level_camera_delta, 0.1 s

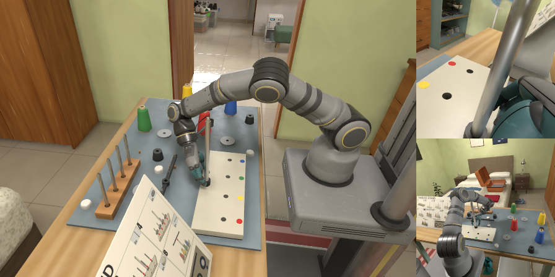R 8 599 617, 48 87 -8, -16 0 -99, 26, tips 13 13 105, 13 66 105, 5 36 62. Base. Camera 662, 2 59 81, 100 -3 0

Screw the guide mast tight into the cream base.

R500515501500500501501t500500500m500500500 B500500500
